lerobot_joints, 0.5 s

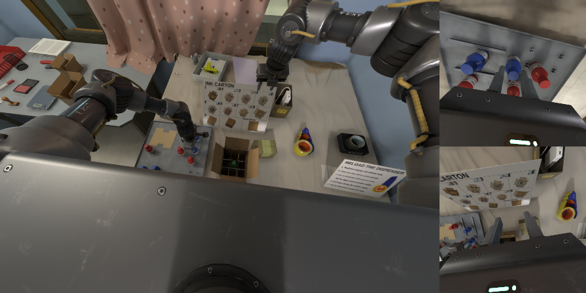R joints 95 13 -105 77 -72 -6 148, 644 -122 390, 26 0 -97, 11 -99 3, 46. L joints 68 23 -122 87 -48 -18 -117, 437 207 98, 0 0 -100, -100 1 0, 32. Torso joints 940. Base. Camera 110 8 873, 41 6 -91, 14 -99 0
{"right_j1.pos": 95.1, "right_j2.pos": 12.5, "right_j3.pos": -104.6, "right_j4.pos": 76.6, "right_j5.pos": -71.6, "right_j6.pos": -5.6, "right_j7.pos": 148.0, "right_grip.pos": 42, "left_j1.pos": 68.0, "left_j2.pos": 22.7, "left_j3.pos": -122.0, "left_j4.pos": 87.0, "left_j5.pos": -48.3, "left_j6.pos": -18.2, "left_j7.pos": -117.1, "left_grip.pos": 29, "t1.pos": 940.4, "forward.pos": 0.0, "left.pos": 0.0, "turn_left.pos": 0.0}

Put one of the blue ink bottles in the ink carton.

{"right_j1.pos": 95.1, "right_j2.pos": 12.6, "right_j3.pos": -104.6, "right_j4.pos": 76.7, "right_j5.pos": -71.6, "right_j6.pos": -5.7, "right_j7.pos": 148.0, "right_grip.pos": 42, "left_j1.pos": 69.4, "left_j2.pos": 23.4, "left_j3.pos": -121.6, "left_j4.pos": 89.4, "left_j5.pos": -49.7, "left_j6.pos": -18.4, "left_j7.pos": -115.7, "left_grip.pos": 0, "t1.pos": 940.5, "forward.pos": -0.1, "left.pos": 0.0, "turn_left.pos": 0.0}
